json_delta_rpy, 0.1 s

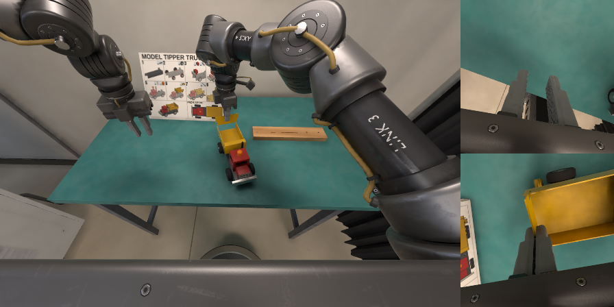R 618 16 140, 0 0 -100, -96 -28 0, 0. L 473 271 201, 0 0 -100, 17 -99 0, 24. Base. Head 0 52. Camera 126 0 535, 62 0 -79, 0 -100 0

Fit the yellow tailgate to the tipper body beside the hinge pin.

{"right": {"position": {"x": 0.3, "y": 0.0, "z": -1.2}}}
